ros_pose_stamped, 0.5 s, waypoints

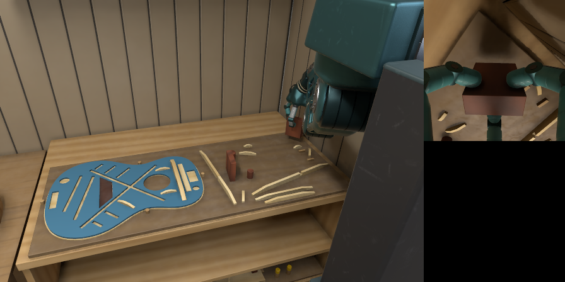R 624 -259 85, 0 0 -100, -98 -18 0, 35, tips 0 -25 135, 21 12 135, -25 14 136. Base. Camera -330 361 665, 82 -24 -52, -28 -96 0
pose: {position: {x: 0.6236, y: -0.2586, z: 0.0854}, orientation: {x: -0.768, y: 0.641, z: -0.001, w: 0.001}}
gripper: {position: 0.0352}
thumb: {thumb_x: 0.0000, thumb_y: -0.0251, thumb_z: 0.1354}
index: {index_x: 0.0210, index_y: 0.0121, index_z: 0.1350}
middle: {middle_x: -0.0245, middle_y: 0.0142, middle_z: 0.1358}
base: {forward: 0.0000, left: 0.0000, turn_left: 0.000}

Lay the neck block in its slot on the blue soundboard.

pose: {position: {x: 0.6210, y: -0.2012, z: 0.0999}, orientation: {x: -0.890, y: 0.438, z: -0.112, w: -0.055}}
gripper: {position: 0.0207}
thumb: {thumb_x: 0.0000, thumb_y: -0.0230, thumb_z: 0.1333}
index: {index_x: 0.0167, index_y: 0.0101, index_z: 0.1322}
middle: {middle_x: -0.0172, middle_y: 0.0100, middle_z: 0.1325}
base: {forward: -0.0002, left: 0.0000, turn_left: 0.000}
